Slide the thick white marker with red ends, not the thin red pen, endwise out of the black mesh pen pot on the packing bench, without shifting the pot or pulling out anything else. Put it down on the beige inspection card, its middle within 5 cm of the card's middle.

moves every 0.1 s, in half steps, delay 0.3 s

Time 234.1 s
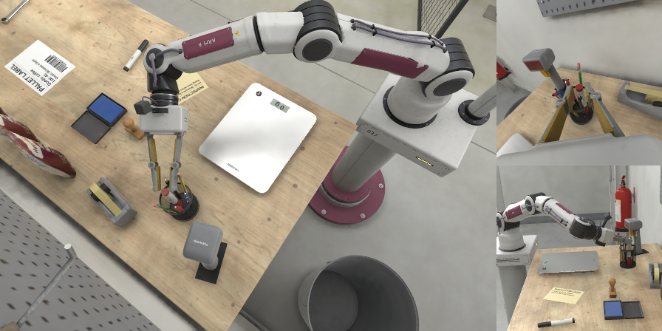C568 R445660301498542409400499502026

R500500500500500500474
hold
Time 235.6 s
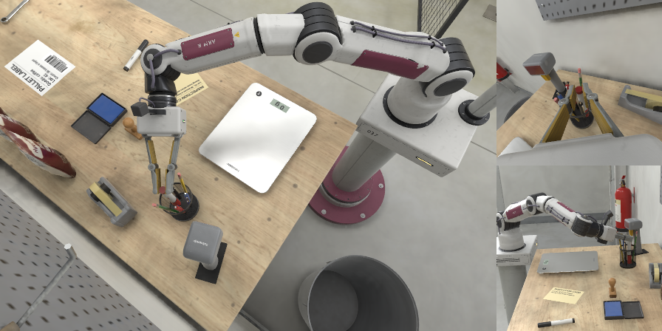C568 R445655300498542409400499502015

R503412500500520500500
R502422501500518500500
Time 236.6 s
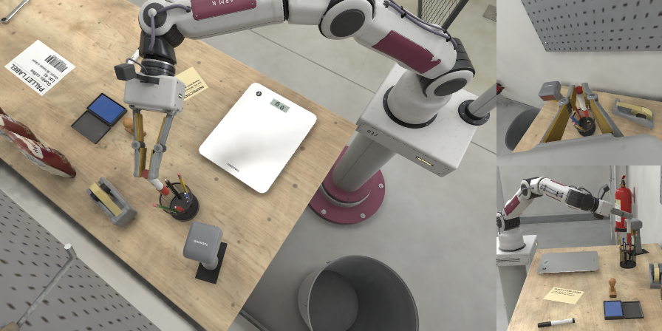C568 R445630300485542411401499516015

R501444543512498531500
R503448584521498542500
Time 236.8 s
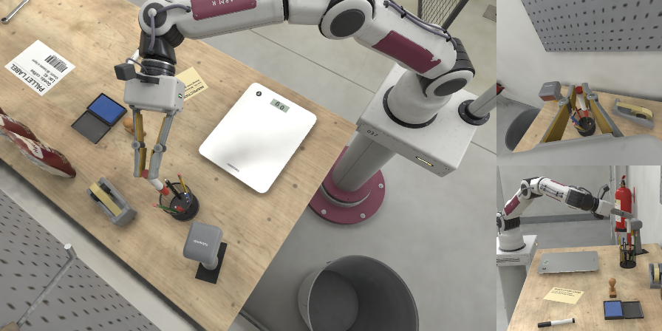C568 R445630300485542411401499516015

R505472620531498552500
R509496637539494558500
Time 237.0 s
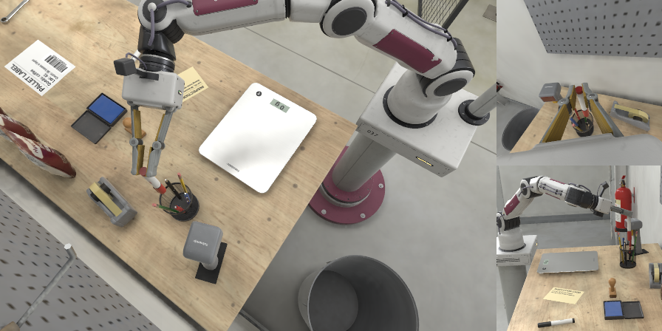C568 R445625301483543411402491515015

R511518639547490558500
R510530633552486557500
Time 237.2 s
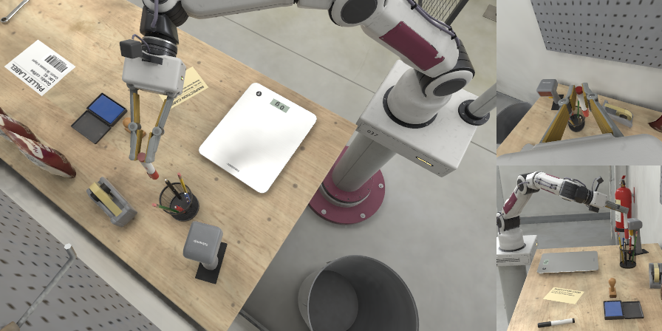C568 R445622308478545413403480514015

R510536623555480554500
R509538617556476553500
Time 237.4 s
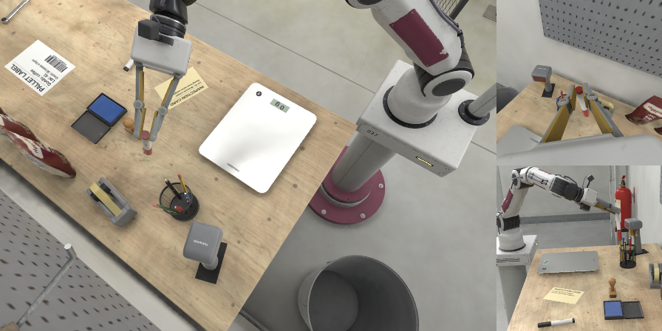C568 R446622322470552420410458507015

R508540612555474550500
R509542607556470548500
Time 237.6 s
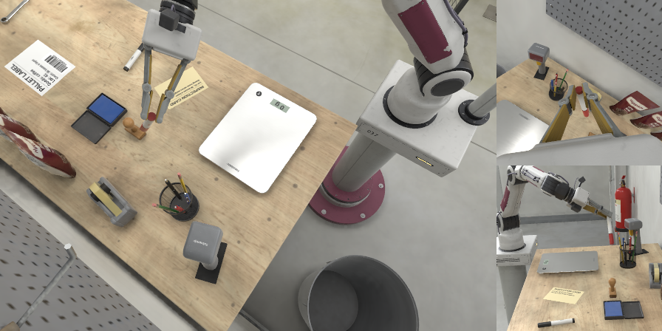C568 R447625333464558427418444495015

R508544605557468544500
R508546602558466542500
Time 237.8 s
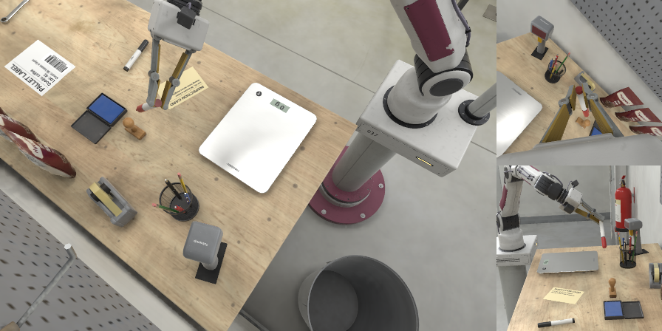C568 R448627340461562432425436484015

R507548599558464539500
R507552596559462535500
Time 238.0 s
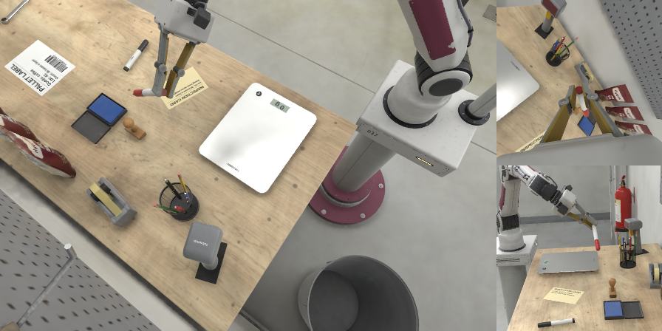C568 R449632351457568440440429463015

R507554596558458532500
R506556593559456528500
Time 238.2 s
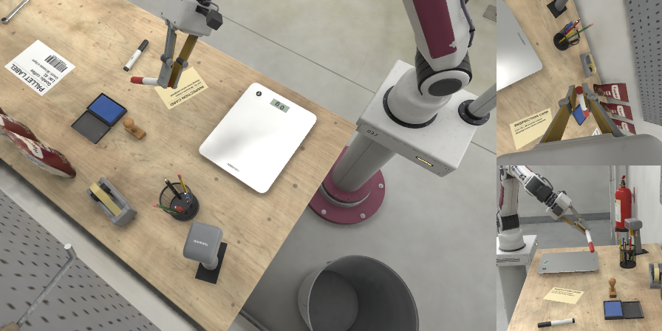C568 R449635358455571446449430450015

R508562592560454526500
R508568592560452523500
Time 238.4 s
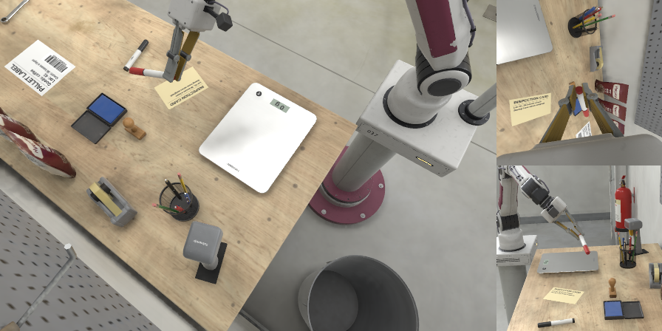C568 R450639366453575453463435433015

R508576592558450519500
R508584592558450515500
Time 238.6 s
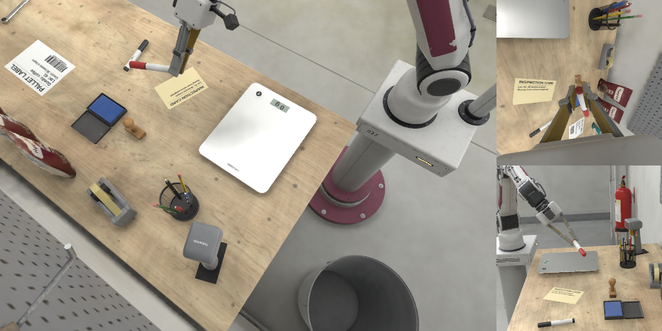C568 R450644374453578460478445419015

R507596589556446511500
R507608582555446505500
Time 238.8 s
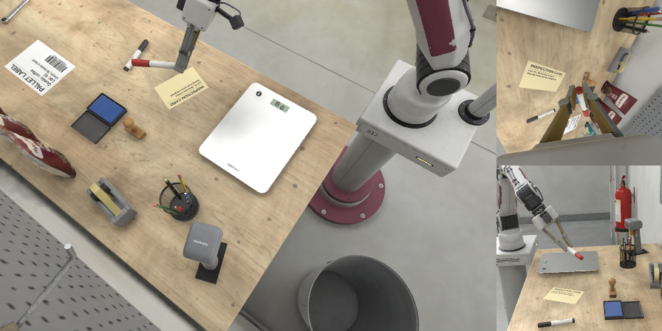C568 R451651383453582468497463407015

R507618572549448501500
R507618559540454496500
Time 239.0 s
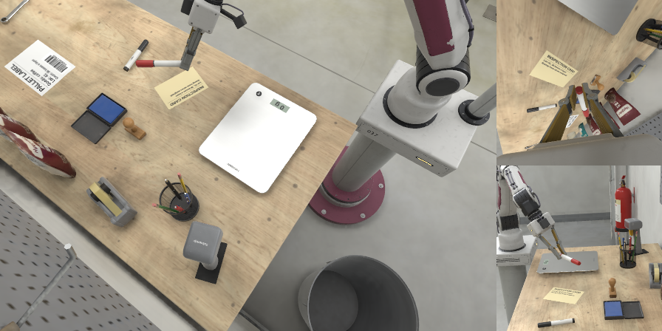C568 R451657389453584473509474404015

R505606538525468493500
R502586521511484491500
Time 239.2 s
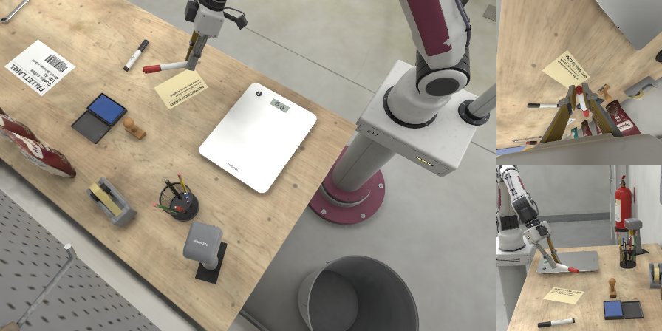C568 R452669398457588481528493404015

R500564510503494492500
R502548504
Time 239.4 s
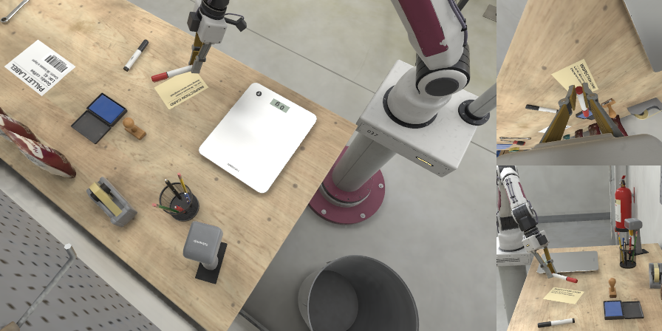C568 R453676401459590484537500407015

R502536501498500496500
R502528501
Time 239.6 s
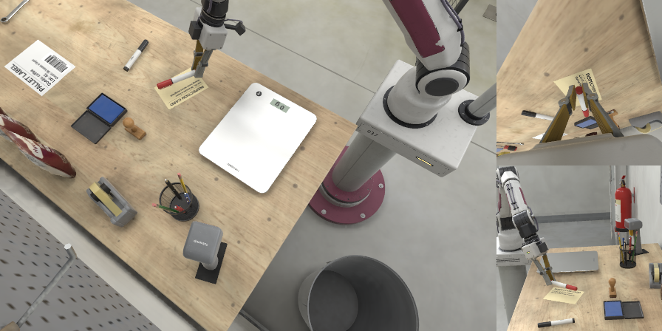C568 R453685403463592484542501409015

R500518500
hold
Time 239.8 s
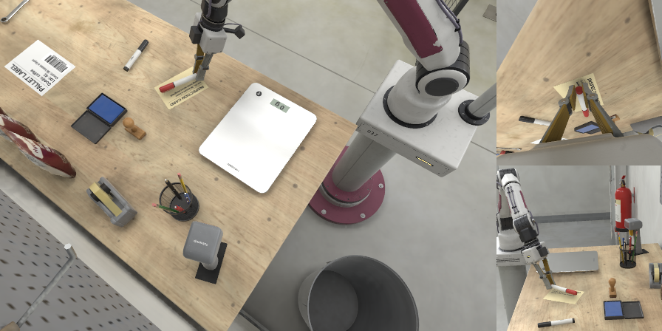C568 R453687403464592484542501409015

hold
R500500500501500498500
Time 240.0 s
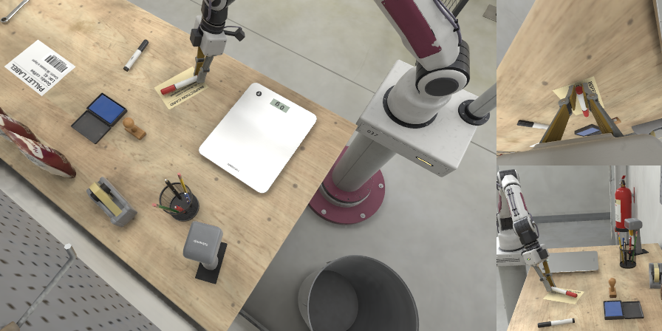C568 R453689403465592484542500409015

hold
hold
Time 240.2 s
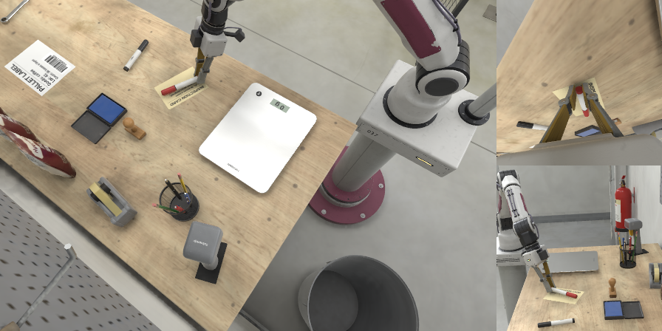C568 R453690403465592484542500409015

hold
R500500500500500500518
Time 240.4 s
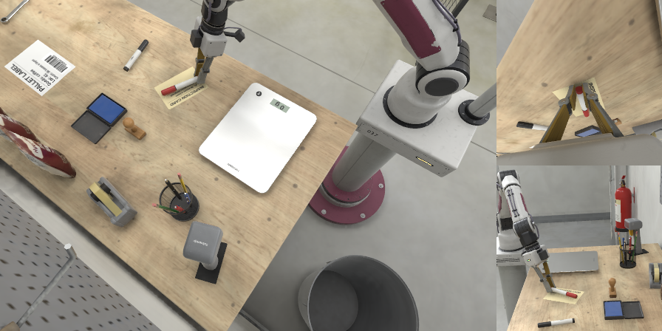C568 R453690403465592484542500409015

hold
hold
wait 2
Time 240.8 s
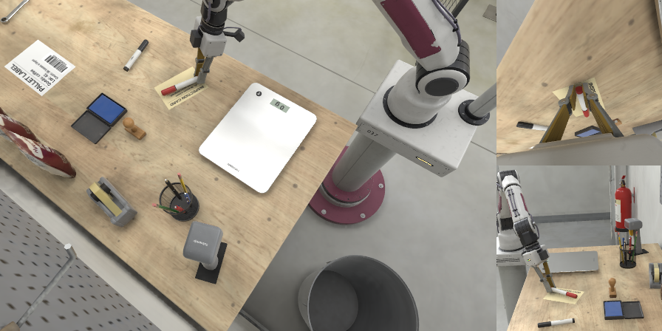C568 R453690403465592484542500409015

hold
R502490501
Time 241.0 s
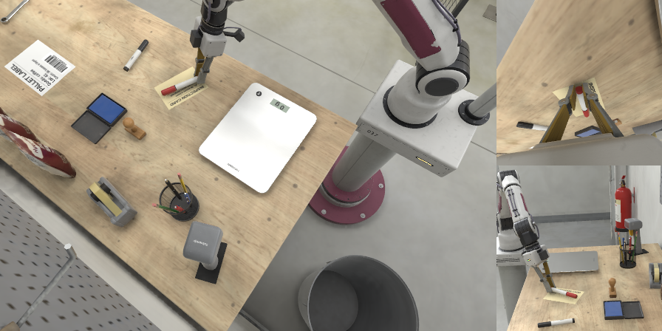C568 R453690403465592484542500409029

R503470502
R506444502
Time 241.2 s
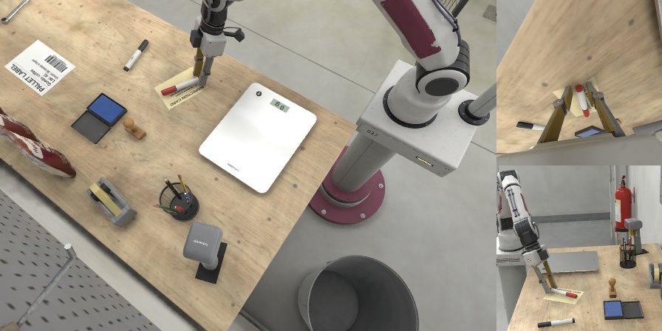C568 R453690403465592484542500409034

R508420503
R509406504
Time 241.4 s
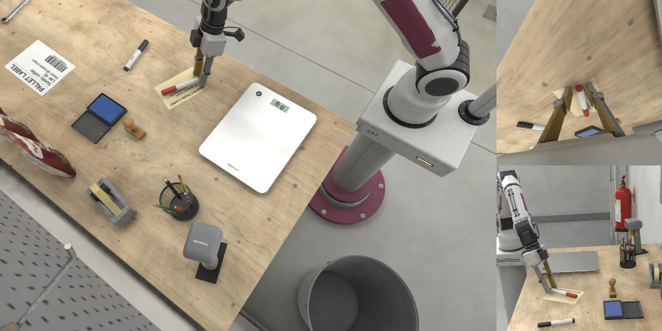C568 R453689403465592484542500409034

R511402505
R511408505
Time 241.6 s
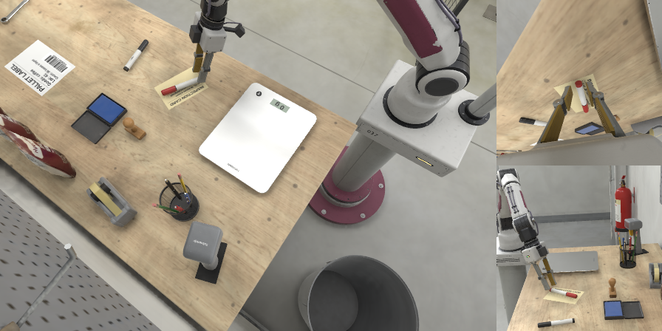C568 R454684403465592484542500409034

R511422505
R508446503
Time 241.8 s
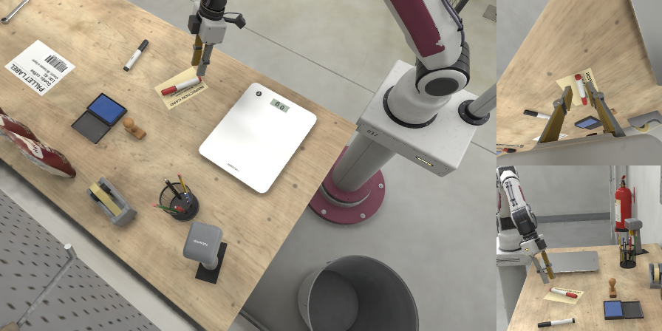C568 R454674404465592484542500409034

R504470501
hold
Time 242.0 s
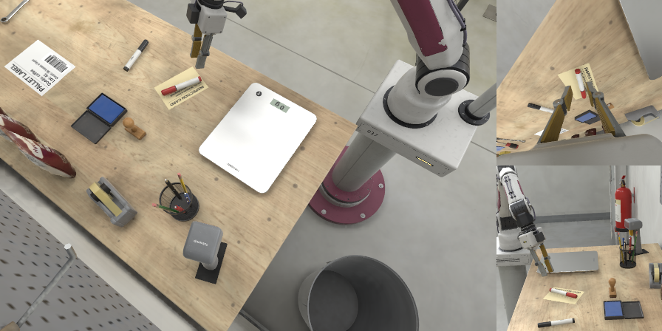C568 R455669404465592484542500409034

hold
hold
